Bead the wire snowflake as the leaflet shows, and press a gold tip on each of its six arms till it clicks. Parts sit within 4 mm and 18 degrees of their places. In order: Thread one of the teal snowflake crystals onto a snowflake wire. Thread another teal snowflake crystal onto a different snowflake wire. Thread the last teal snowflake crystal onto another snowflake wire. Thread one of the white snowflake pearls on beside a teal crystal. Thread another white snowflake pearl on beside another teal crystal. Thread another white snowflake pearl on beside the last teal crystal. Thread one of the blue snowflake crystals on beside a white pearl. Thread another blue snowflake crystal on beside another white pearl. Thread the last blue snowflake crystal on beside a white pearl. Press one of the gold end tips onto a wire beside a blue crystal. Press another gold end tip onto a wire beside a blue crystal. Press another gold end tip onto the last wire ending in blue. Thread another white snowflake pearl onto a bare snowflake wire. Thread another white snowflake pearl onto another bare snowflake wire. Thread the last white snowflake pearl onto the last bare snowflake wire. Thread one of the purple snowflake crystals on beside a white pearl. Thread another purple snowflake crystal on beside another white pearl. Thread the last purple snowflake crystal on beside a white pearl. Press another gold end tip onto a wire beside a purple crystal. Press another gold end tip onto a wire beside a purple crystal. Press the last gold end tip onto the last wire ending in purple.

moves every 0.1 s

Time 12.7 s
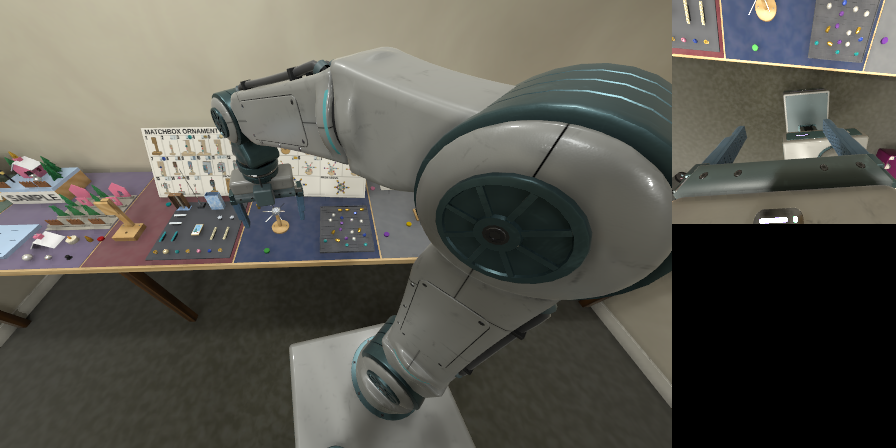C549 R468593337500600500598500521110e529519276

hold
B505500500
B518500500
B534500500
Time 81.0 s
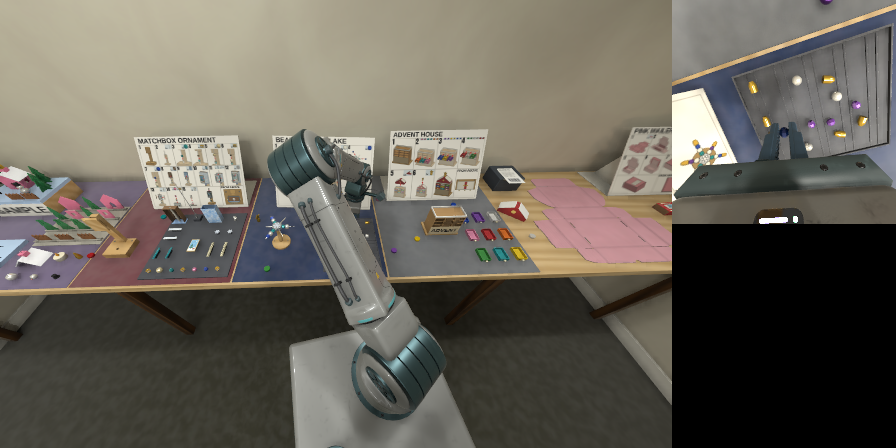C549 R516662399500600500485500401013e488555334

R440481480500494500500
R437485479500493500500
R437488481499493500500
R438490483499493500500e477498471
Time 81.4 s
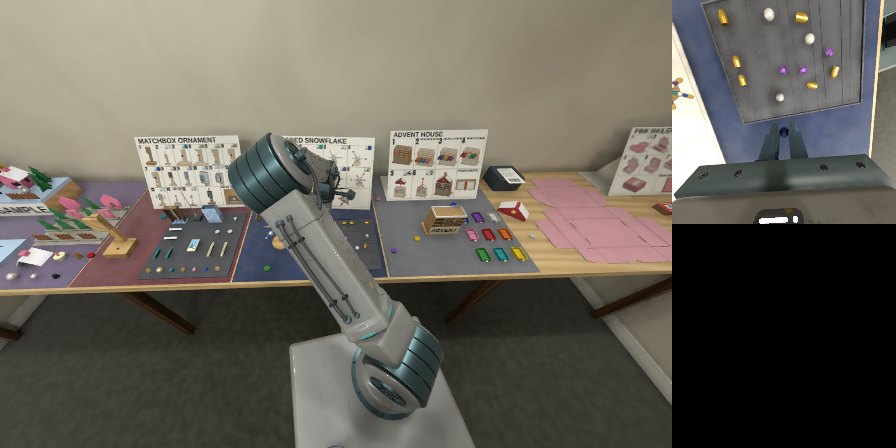C549 R489656390500600500495499400013e479550319

R443493485500493500500e479501475
R452496488500494500500e484503481
R465498493500495500500
R477499497
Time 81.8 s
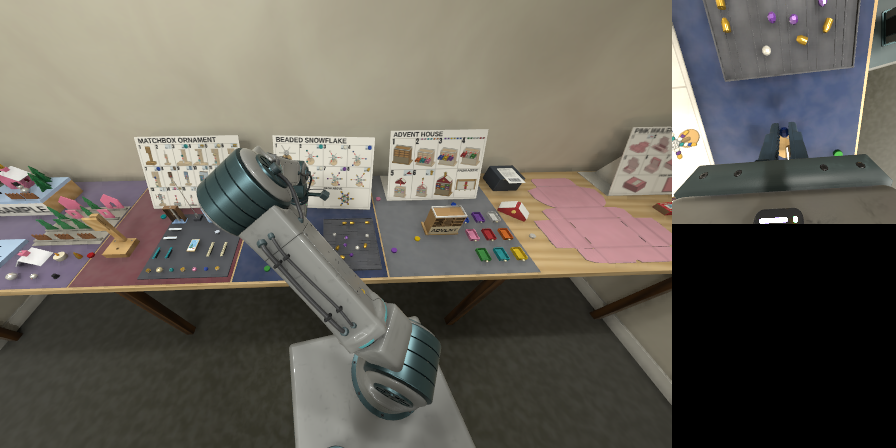C549 R471654385500600500503500400013e471551310

R487499498500499501500
R494500499
R499500500
hold
hold
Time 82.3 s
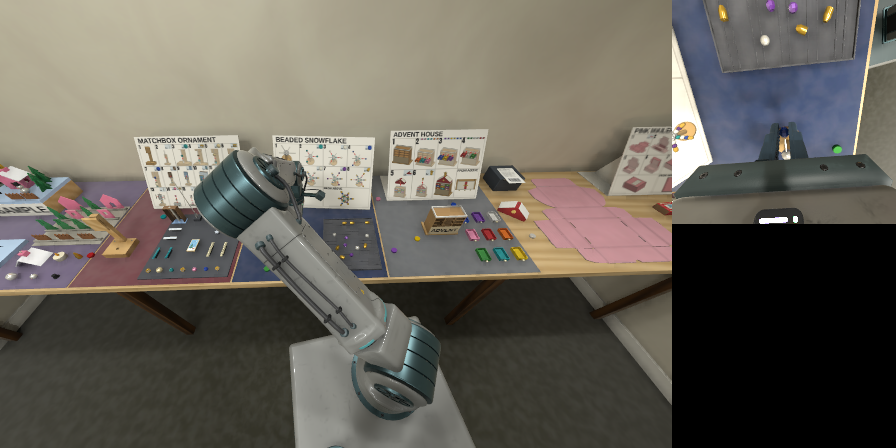C549 R468654385500600500504500400013e471551309

R500500500
R498500500
R495500500
R493500500
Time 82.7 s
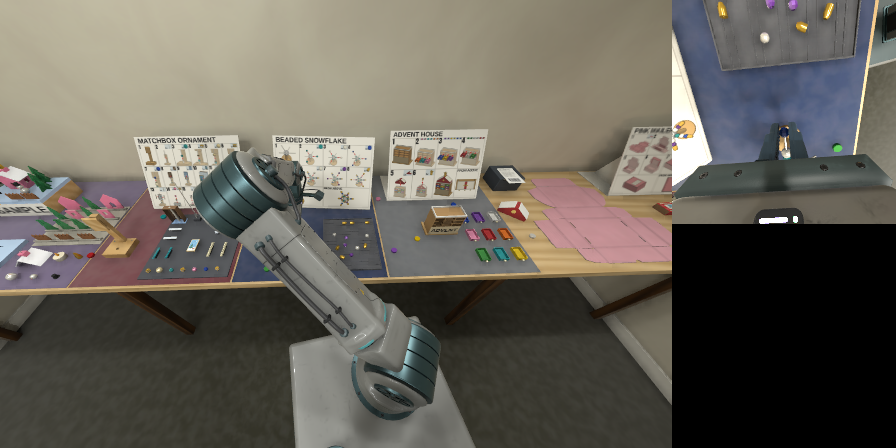C549 R467654385500600500504500400013e470551309

R491500500
R489500500
R489500499
R491500500
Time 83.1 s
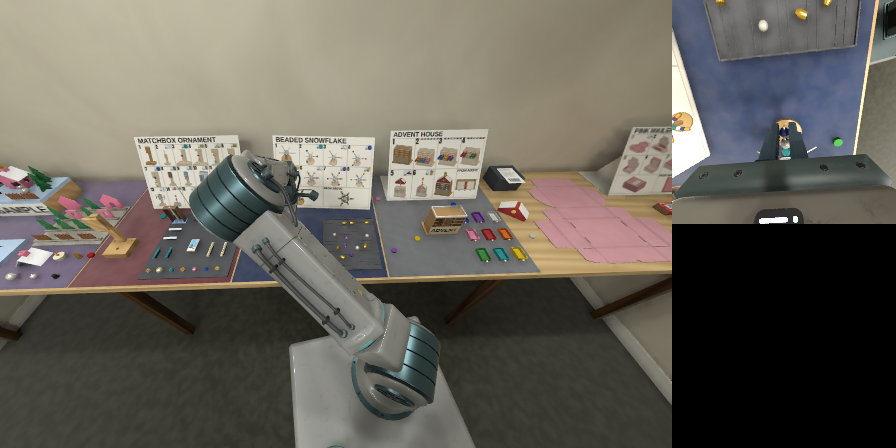C549 R462654385500600500504500400013e469552309

R495500500
hold
hold
hold
R500500500500499500508
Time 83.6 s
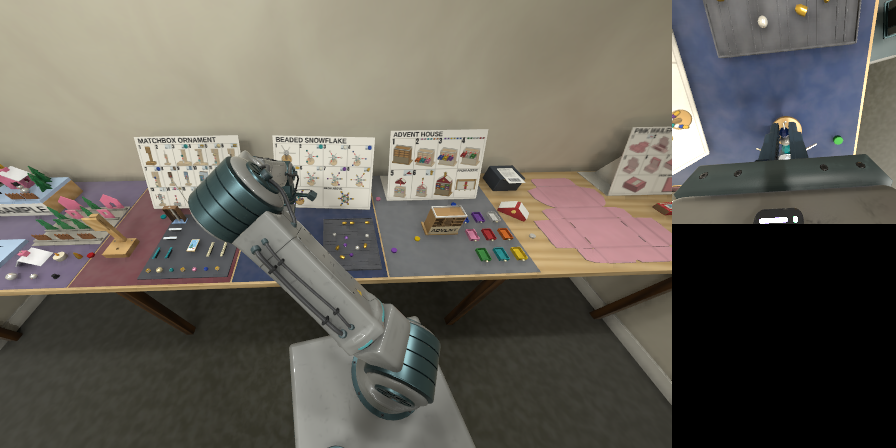C549 R461654385500600500504500400013e468553308

hold
R500500500500500500500
hold
R504497500
